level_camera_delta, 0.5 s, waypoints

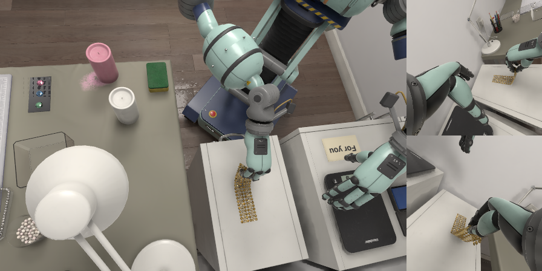R 227 632 112, 1 98 -21, 3 -21 -98, 0, tips 17 40 125, 23 53 126, 9 51 127, -12 47 122. L 391 503 79, 0 100 0, 59 0 81, 96, tips 15 12 123, 21 -106 124, 4 -106 125, -13 -107 122. Camera 718, 13 94 31, 99 -14 0

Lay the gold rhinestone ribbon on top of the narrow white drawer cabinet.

R496578578522499501501t502534483i497480491m496486492 L500500500500500500500
